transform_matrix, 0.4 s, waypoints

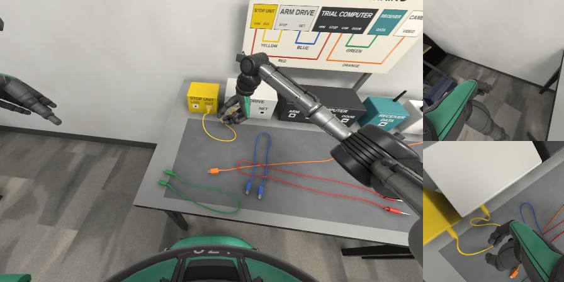R 548 -45 86, -12 72 -68, 10 -68 -73, 19, tips 15 30 125, 24 64 125, 6 64 125, -10 40 66, -21 39 59. L 416 404 239, 3 -33 -94, -69 -70 21, 96, tips 15 12 123, 21 -106 124, 4 -106 125, -13 -107 122, -28 -104 102. Base. Head 0 49. Camera 115 0 527, 59 0 -80, 0 -100 0
right matrix: 0.988 0.098 -0.119 0.548 0.154 -0.675 0.721 -0.045 -0.010 -0.731 -0.682 0.086; gripper: 0.019; thumb: 0.015 0.030 0.125; index: 0.024 0.064 0.125; middle: 0.006 0.064 0.125; ring: -0.010 0.040 0.066; little: -0.021 0.039 0.059
left matrix: 0.728 -0.685 0.035 0.416 -0.640 -0.696 -0.325 0.404 0.247 0.215 -0.945 0.239; gripper: 0.096; thumb: 0.015 0.012 0.123; index: 0.021 -0.106 0.124; middle: 0.004 -0.106 0.125; ring: -0.013 -0.107 0.122; little: -0.028 -0.104 0.102
base: 0.000 0.000 0.000
head: -0.001 0.848

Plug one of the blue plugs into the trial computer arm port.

right matrix: 0.828 0.480 -0.291 0.514 0.560 -0.675 0.480 -0.066 0.034 -0.560 -0.828 0.096; ring: -0.010 0.040 0.065; little: -0.022 0.039 0.059
left matrix: 0.727 -0.685 0.035 0.416 -0.640 -0.696 -0.325 0.403 0.247 0.214 -0.945 0.239
head: -0.002 0.847
